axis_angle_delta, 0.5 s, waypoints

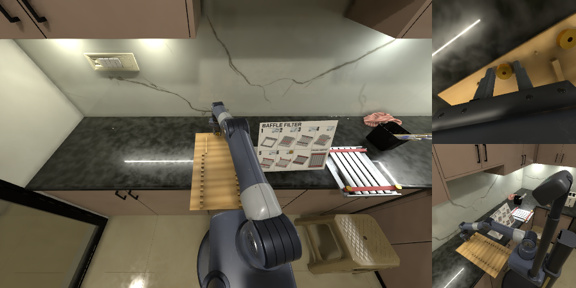R 721 142 22, 0 0 -100, -23 -97 0, 36. Base. Head 0 52. Camera 18 154 786, 62 0 -78, 0 -100 0

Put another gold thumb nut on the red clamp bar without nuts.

position: -0.1 0.0 0.0; gripper: 0.0
base: 0.0 0.0 0.0
head: 0.0 -0.1
